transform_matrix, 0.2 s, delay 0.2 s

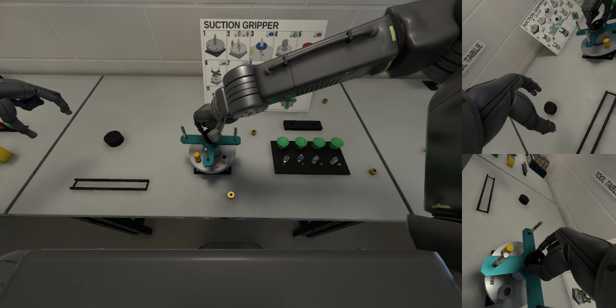R 414 64 132, 0 0 -100, 62 79 1, 17, tips 15 20 104, 14 60 105, 5 37 53, -8 35 47, -18 35 43. L 380 401 222, 0 0 -100, -91 42 0, 64, tips 12 -1 105, 20 -78 105, 5 -78 105, -9 -34 56, -18 -33 50. Base. Head 0 57. Camera 121 5 494, 54 0 -84, 0 -100 0
right matrix: -0.788 0.615 0.005 0.414 0.615 0.788 0.003 0.064 -0.002 0.005 -1.000 0.132; gripper: 0.017; thumb: 0.015 0.020 0.104; index: 0.014 0.060 0.105; middle: 0.005 0.037 0.053; ring: -0.008 0.035 0.047; little: -0.018 0.035 0.043
left matrix: -0.422 -0.907 -0.001 0.380 -0.907 0.422 -0.002 0.401 0.002 0.000 -1.000 0.222; gripper: 0.064; thumb: 0.012 -0.001 0.105; index: 0.020 -0.078 0.105; middle: 0.005 -0.078 0.105; ring: -0.009 -0.034 0.056; little: -0.018 -0.033 0.050
base: 0.000 0.000 0.000
head: 0.001 0.999

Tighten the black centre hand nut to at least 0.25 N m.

right matrix: -0.728 0.685 0.010 0.417 0.685 0.728 0.003 0.061 -0.006 0.009 -1.000 0.132; gripper: 0.001; thumb: 0.019 0.052 0.091; index: 0.019 0.027 0.090; middle: 0.005 0.038 0.053; ring: -0.009 0.036 0.047
left matrix: -0.422 -0.907 -0.001 0.381 -0.907 0.422 -0.001 0.400 0.002 0.000 -1.000 0.222; gripper: 0.065; index: 0.019 -0.078 0.105
base: 0.000 0.000 -0.001
